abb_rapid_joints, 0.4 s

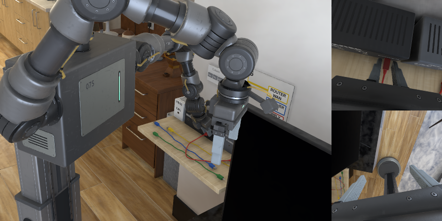R joints 148 -3 -144 92 -30 56 -172, 521 -76 1331, 0 0 -100, 0 -100 0, 110. L joints 0 89 -74 90 -2 -27 -30, 211 758 850, 22 45 -87, 89 -45 0, 25. Torso joints 876. Base. Camera 700 -788 1781, -38 81 -46, 89 45 6
T_ROB_R: MoveAbsJ [148.3,-2.9,-144.0,92.3,-29.5,56.2,-172.3], vmax, fine, tool0;
T_ROB_R: g_MoveTo 110.0;
T_ROB_L: MoveAbsJ [0.3,89.5,-73.6,90.3,-2.4,-27.4,-30.1], vmax, fine, tool0;
T_ROB_L: g_MoveTo 24.9;
Set_torso [876.5];
Set_base [0.0,0.0,0.0];

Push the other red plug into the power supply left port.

T_ROB_L: MoveAbsJ [0.1,90.4,-73.7,91.8,-2.1,-28.0,-29.8], vmax, fine, tool0;
T_ROB_L: g_MoveTo 31.8;
